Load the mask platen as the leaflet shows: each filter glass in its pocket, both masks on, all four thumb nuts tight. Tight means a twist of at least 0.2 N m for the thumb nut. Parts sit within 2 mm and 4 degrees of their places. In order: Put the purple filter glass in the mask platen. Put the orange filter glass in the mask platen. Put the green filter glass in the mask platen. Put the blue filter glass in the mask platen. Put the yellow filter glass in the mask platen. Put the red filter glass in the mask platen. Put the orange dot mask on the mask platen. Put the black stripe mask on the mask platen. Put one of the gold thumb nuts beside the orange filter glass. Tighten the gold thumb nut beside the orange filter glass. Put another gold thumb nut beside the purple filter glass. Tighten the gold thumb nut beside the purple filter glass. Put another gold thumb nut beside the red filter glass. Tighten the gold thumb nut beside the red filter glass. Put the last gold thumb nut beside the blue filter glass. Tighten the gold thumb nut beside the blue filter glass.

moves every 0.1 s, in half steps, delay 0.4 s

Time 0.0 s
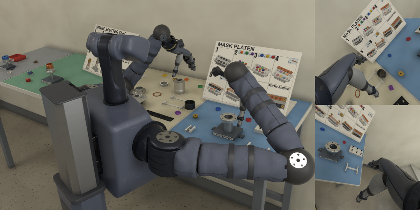C527 R571643507500600500581500559096t515488623i521606624m504606625r487607622l472604602e578634427 L523642618500600500419500441096t515512623i521394624m504394625r487393622l472396602e453655615

hold
B500500494
B500500479
R501500498 B500500461
R502500494 L504498495 B500500448
L504498495 B500500445
B500500451
B500500465
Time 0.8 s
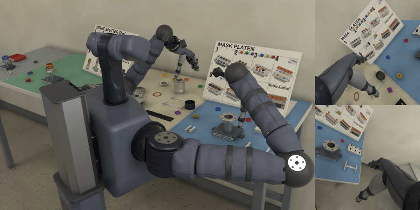C527 R572643503500600500583500556096t515488623i521606624m504606625r487607622l472604602e577634424 L528642615500600500417500445096t515512623i521394624m504394625r487393622l472396602e457655615

B500500484
R499500504 L496500505
hold
hold
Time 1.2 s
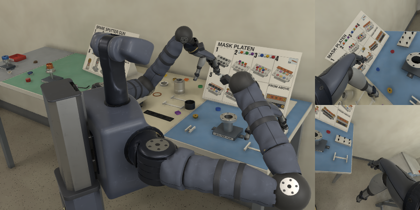C527 R574643483500600500591500542096t515488623i521606624m504606625r487607622l472604602e566634405 L548641600500600500409500458096t515512623i521394624m504394625r487393622l472396602e478655612

L501500498
hold
hold
hold
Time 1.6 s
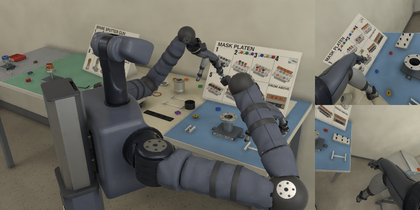C527 R574643482500600500591500541096t515488623i521606624m504606625r487607622l472604602e563634401 L550642600500600500409500459096t515512623i521394624m504394625r487393622l472396602e481655612

hold
Li498500500m500512501r500507501l500501501
Li496500500m500543488r500533498l502518507
Li495500500m501558464r502561474l505549500
Lm502542455r502554453l507562474
Li498500500m502518467r504529453l505542454
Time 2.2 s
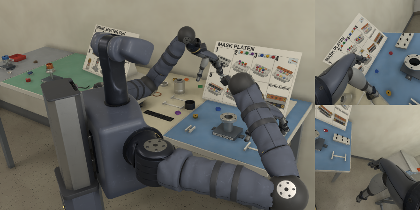C527 R574643482500600500591500541096t515488623i521606624m504606625r487607622l472604602e564634402 L550642600500600500409500459096t515512623i521394624m504394625r487393622l472396602e481655612

Lm501504486l503514460
Lm500502493l500500481
Lm500501495r500500495l501499494
L496504501500504500500t500493501i500507501r500499496
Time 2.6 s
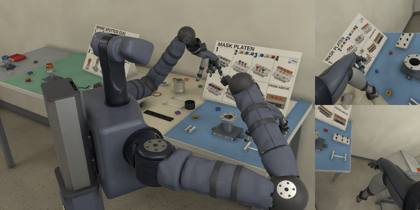C527 R574643482500600500591500541096t515488623i521606624m504606625r487607622l472604602e564634402 L550642600500600500409500459074t515512623i516396624m505452592r489454596l476447601e481655612

L489512503500510500500t500488501i500511501e471498515
L477526508500522500500t500487501i500513501e438498529
L461542514500538500500t500489497i500514491e408504535
L452550516500550500500t500489491i500514486e387502535
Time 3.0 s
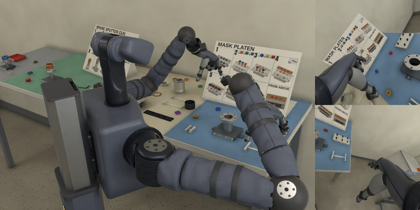C527 R574643482500600500591500541096t515488623i521606624m504606625r487607622l472604602e564634402 L550642600500600500409500459072t515512623i515394624m506456575r490461569l478461561e481655612

L448552517498558499500t501487483i501511484e392506524
L450554517498564499500i501510491e410514511
L454552517498564499500t500490491i500503496
L455550515500564500500t499497497i500503499
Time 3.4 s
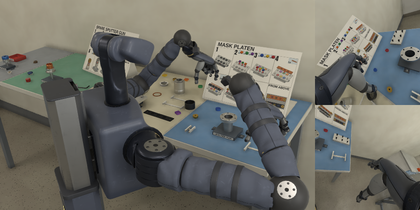C527 R574643481500600500591500541096t515488623i521606624m504606625r487607622l472604602e563634401 L545647601500600500403500476048t515497624i515412624m506457574r490460567l479461560e469655617

L453550514500564500500t500497499i500502500
L452552516500562500500i500503499r500500499l500500499
L452554516499562502500t500494499i501507498m500500498r500500497l500500498
L452554516499560502500t500499500i500501500m500499500r500500499l500501500
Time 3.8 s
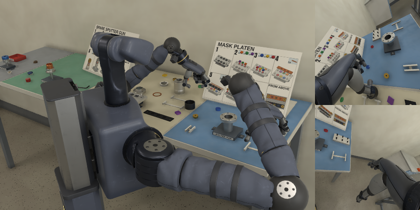C527 R574643482500600500591500541096t515488623i521606624m504606625r487607622l472604602e564634402 L534659605500600500402500522028t516483608i516426608m506457574r490460567l479461560e448657620

L457550515500550500500t501496499i501504499m500500499r500500499l500500499
L464538511500536500500t501501500i500497501m500500501r500500501l500500501
L476524506499524502500r500500501
L487514503499512502500i499497501
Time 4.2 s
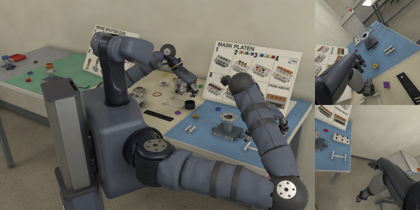C527 R574643482500600500591500541096t515488623i521606624m504606625r487607622l472604602e564634402 L523670608500600500424500565022t516479606i517429607m506457574r490460565l479461559e439660619

L494508500500506500500
hold
hold
L499500502
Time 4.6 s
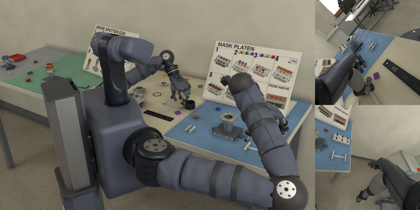C527 R574643482500600500591500541096t515488623i521606624m504606625r487607622l472604602e564634402 L515679611500600500446500584021t517478606i517429607m506456574r490460565l479461559e435661618

hold
L500500500
hold
hold
L498518499500504500500
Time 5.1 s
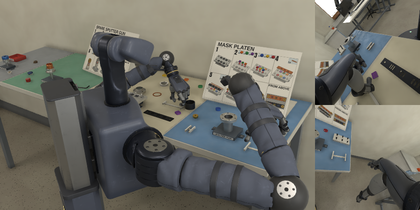C527 R574643482500600500591500541096t515488623i521606624m504606625r487607622l472604602e564634402 L515680611500600500448500586022t517479606i517428608m506456574r490460566l479461560e435661618

L496538501500506500500
L496548501500504500500
L496548499500502500500
L498538499
L500526500
hold
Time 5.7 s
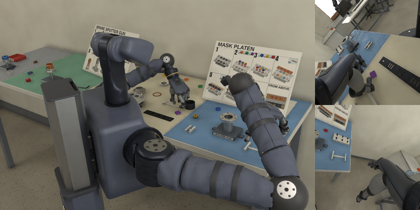C527 R574643481500600500591500541096t515488623i521606624m504606625r487607622l472604602e564634402 L514684611500600500450500587022t517479606i517428608m506456574r490460566l479461560e434662618

hold
L500500500t500496500i501504500
Lt500495500i501505500
Li500505500
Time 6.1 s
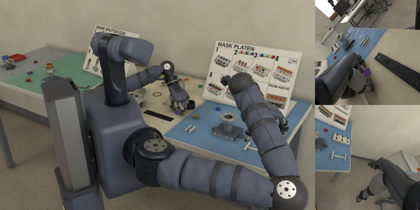C527 R574643482500600500591500541096t515488623i521606624m504606625r487607622l472604602e564634402 L514693611500600500451500587022t517479606i517428608m506456574r490460566l479461560e432665617

Li500505500
Lt500498500i500505500
Lt500498500i500505500
Lt501497500i501505500
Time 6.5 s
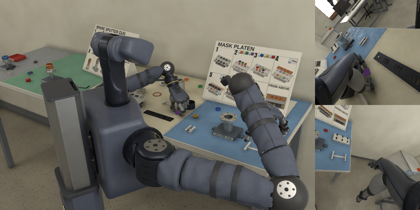C527 R574643482500600500591500541096t515488623i521606624m504606625r487607622l472604602e564634402 L514693611500600500451500587019t517477606i517430608m506456574r490460566l479461560e432665617

Lt500497500i500503500
Lt500499500i500502499
Lt500497498i501504497m500500498r500500498l500500498
Lt500495497i501506496m500500497r500500497l501500497
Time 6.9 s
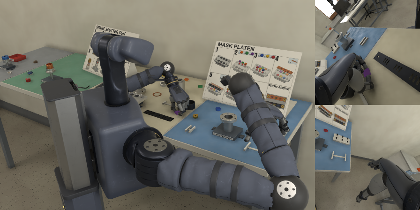C527 R574643482500600500591500541096t515488623i521606624m504606625r487607622l472604602e564634402 L514693611500600500451500587012t517473606i518436608m506456574r490460566l479461560e432665617

Li501506497m500500497r500500497
Lt500495498i501508497m500500497r500500497l501499497
Lm500500497r500500497
Lm500500497r500500497l500500498
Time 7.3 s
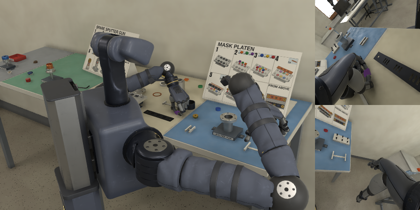C527 R574643482500600500591500541096t515488623i521606624m504606625r487607622l472604602e564634402 L514693611500600500451500587009t517471606i518438608m506456574r490460565l479461559e432665617

L500498500m500500497r500500497l500500498
L500490500
L496480501m500500497r500499497l500499498
L482474512500490500500
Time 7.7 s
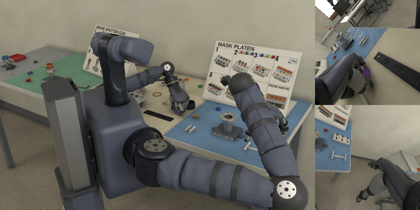C527 R574643482500600500591500541096t515488623i521606624m504606625r487607622l472604602e564634402 L514693611500600500451500587008t518470606i518437608m506456569r490460561l479460555e432665617

L469472523500478500500
L462476527500472500500m500499498r500499499l500499499e434440505
L462480527500472500500e431430502
L465482524500472500500e444460493
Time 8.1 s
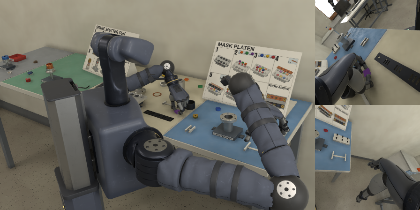C527 R574643482500600500591500541096t515488623i521606624m504606625r487607622l472604602e564634402 L513691611500600500451500587008t518470607i518437608m506456566r490460558l479460553e432664617

L465482524500470500500r499499499e457510482
L457482530500462500500e462550471
L449482536499456502500
L441480540499448502500
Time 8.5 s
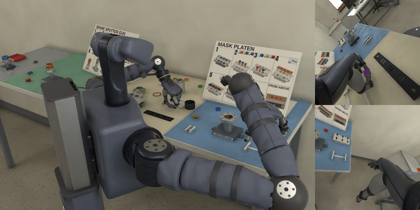C527 R574643482500600500591500541096t515488623i521606624m504606625r487607622l472604602e564634402 L507686616500600500437500578009t518470607i518437608m506456564r490459557l478459552e419653618

L437476543502440501500
L432476546501434502500
L431476548499432502500
L433476548499432502500
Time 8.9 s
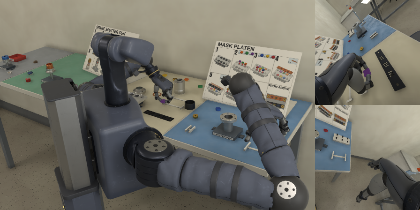C527 R574643482500600500591500541096t515488623i521606624m504606625r487607622l472604602e564634402 L496682623500600500417500555009t518470607i518437608m506455563r490458556l478458551e410660612

L433476548499432502500
L431476548501432502500
L431476549501432502500
L429480553500434500500
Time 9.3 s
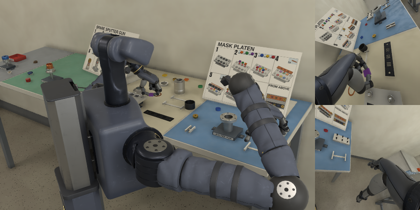C527 R574643481500600500591500541096t515488623i521606624m504606625r487607622l472604602e564634402 L482676633500600500400500510009t518470607i518437608m506455563r490458556l478458551e403672603

L425494556500436500500e484506481
L431514549501442502500
L449536536501452502500
L471546521499468502500
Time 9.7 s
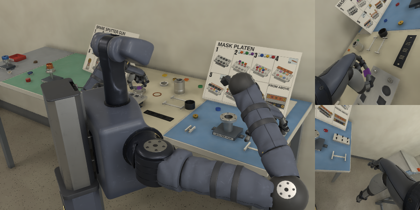C527 R574643482500600500591500541096t515488623i521606624m504606625r487607622l472604602e564634402 L466671643500600500409500459009t518470607i518437608m506455563r490458556l478458551e400675598

L489540509500484500500
L499528502500494500500
L501512498
hold
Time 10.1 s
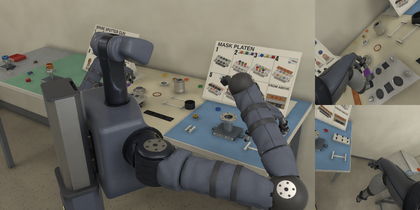C527 R574643482500600500591500541096t515488623i521606624m504606625r487607622l472604602e564634402 L452673654500600500435500424009t518470607i518437608m506455563r490458556l478458551e397678592

L500500500502500501500
hold
hold
L501508502
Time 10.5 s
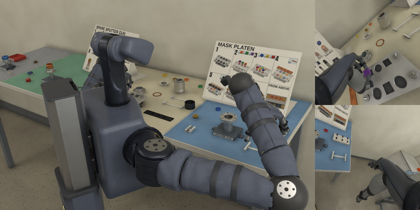C527 R574643482500600500591500541096t515488623i521606624m504606625r487607622l472604602e564634402 L451680655500600499441500419009t518470607i518437608m506455563r490458556l478458551e396681589

L501514502
L501514502
L500510500
hold
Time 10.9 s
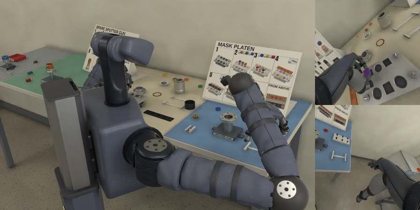C527 R574643482500600500591500541096t515488623i521606624m504606625r487607622l472604602e564634402 L451680655500600500441500419009t518470607i518437608m506455563r490458556l478458551e396681589

L500502500
hold
hold
L501500498
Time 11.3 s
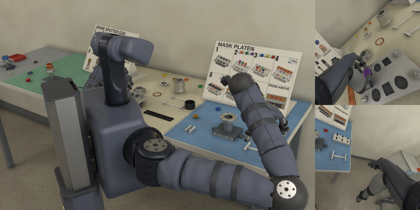C527 R574643482500600500591500541096t515488623i521606624m504606625r487607622l472604602e564634402 L451682655500600500441500419009t518470607i518437608m506455563r490458556l478458551e396683588

hold
L501500498
hold
hold
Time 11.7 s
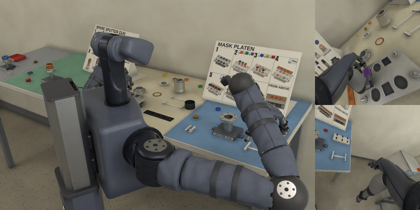C527 R574643481500600500591500541096t515488623i521606624m504606625r487607622l472604602e564634402 L451683655500600500441500419009t518470607i518437608m506455563r490458556l478458551e396683588

Lt499497498i501506497r500499500
Lt500499499i501502499
Lt500501500i500499500r500501500
Lt500503500i500498500r500501500
Lt500504501i499497500
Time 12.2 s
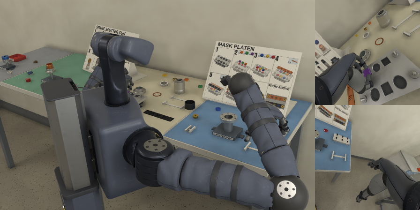C527 R574643482500600500591500541096t515488623i521606624m504606625r487607622l472604602e564634402 L451683655500600500441500419009t518470607i518437608m506455563r490458556l478458551e396683588

Lt499505501i499496500
Lt499503500i499494500m500501505r500500503l500501501
Li500495499m500502507r500501504l501502505
Lt500500499i500496499m500501507r500501507l500501504
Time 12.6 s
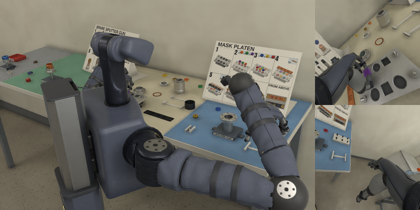C527 R574643482500600500591500541096t515488623i521606624m504606625r487607622l472604602e564634402 L451683655500600500441500419012t518472607i518436608m506455563r490458556l478458551e396683588

Li500499500m500500506
Li500501500r500500504l500500502
hold
Lm500500501r500500502
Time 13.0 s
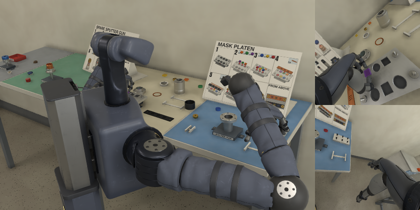C527 R574643482500600500591500541096t515488623i521606624m504606625r487607622l472604602e564634402 L451683655500600500441500419018t517476607i517430608m506457569r490459560l478460554e396683588

Ll500500502
Lm500500501
L502498501
L504488501l501500501
L511476505
L535468518498502499500l501501501
L556466532498504499500t500503500i500498500
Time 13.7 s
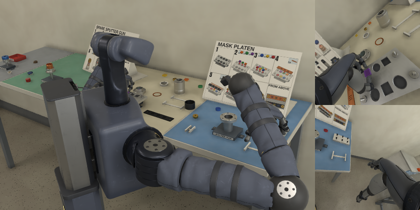C527 R574643482500600500591500541096t515488623i521606624m504606625r487607622l472604602e564634402 L451683655500600500441500419018t517476606i517430608m506457574r490460566l478460558e396683588

L572470540500506500500
L581474545500506500500e525440559
L583474545502506501500e526432557
L583476545502508499500e529426553
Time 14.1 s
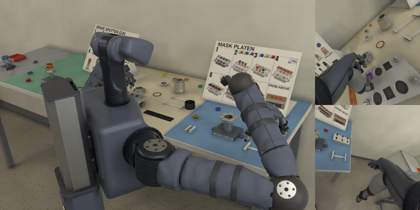C527 R574643481500600500591500541096t515488623i521606624m504606625r487607622l472604602e564634402 L455678657500600500440500420017t517476606i517430608m506457574r490460566l479460559e398679593

L587478546501508498500
L587478546501508498500
L587478546501508498500
L585478546501508498500
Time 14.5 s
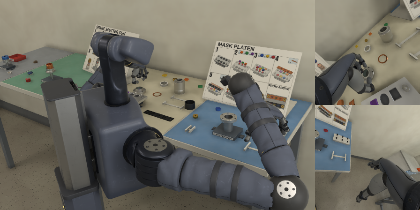C527 R574643482500600500591500541096t515488623i521606624m504606625r487607622l472604602e564634402 L472672666499600499437499423021t517478606i517428608m506457574r490460566l479461560e404666606

L581476547502506499500e563338521
L578476548502504499500e584370511
L574482541501506496500e590418506
L561488533
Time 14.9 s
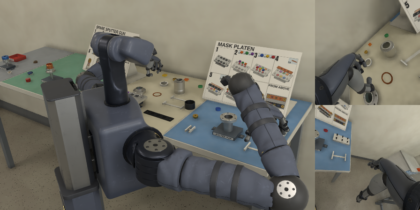C527 R574643482500600500591500541096t515488623i521606624m504606625r487607622l472604602e564634402 L491667677499600499432498427021t517478606i517428608m506457574r490460566l479461560e412643617

L541492524
L524494513502502499500
L511496505
L507498504
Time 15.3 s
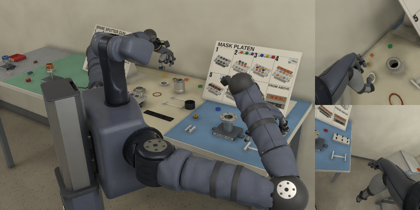C527 R574643481500600500591500541096t515488623i521606624m504606625r487607622l472604602e564634402 L505663686499600499429498430021t517478606i517428608m506457574r490460566l479461560e429614620

hold
L502500501
hold
hold
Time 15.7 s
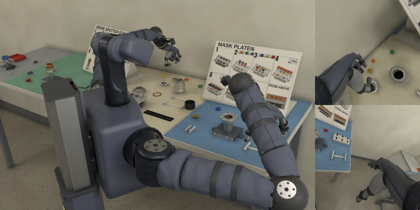C527 R574643482500600500591500541096t515488623i521606624m504606625r487607622l472604602e564634402 L514661690500600500428499431021t517478606i517428608m506457574r490460566l479461560e438611620

Lt504498501i499497502m500500501
Lt526484503i499482508m499501515r500501505l500500501
Lt544465496i501454505m498471545r498491535l499500514
Lt544448482i505444494m497419543r494449554l492478540
Lt522441470i508456486m499399513r493405530l482436536
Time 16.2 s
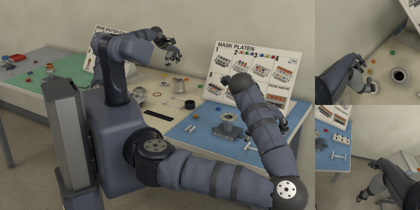C527 R574643482500600500591500541096t515488623i521606624m504606625r487607622l472604602e564634402 L514661691500600500428500431021t517478606i517428608m506457574r490460566l479461560e438611620

Lt495450470i509478488m500425485r494413499l480421509
Lt489470479i506489490r499451482l486443486
Lt495490491i503496496m501494495r500487491l496481490
Lt499504506i502505505m500523514r501507505l499496497
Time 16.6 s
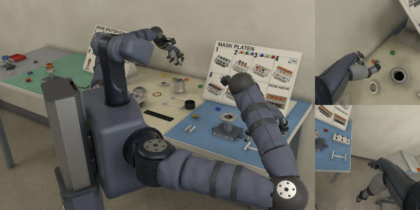C527 R574643482500600500591500541096t515488623i521606624m504606625r487607622l472604602e564634402 L514661691500600500428500431033t568437599i519374611m504403627r486432617l477452592e438611620

Lt492512516i502514513m501580512r503554517l502519512
Lt481517519i502526519m501602472r506594489l513562508
Lt475517513i502520513m501575444r507584449l519578474
Lt481511506m501527451r503543443l515555455
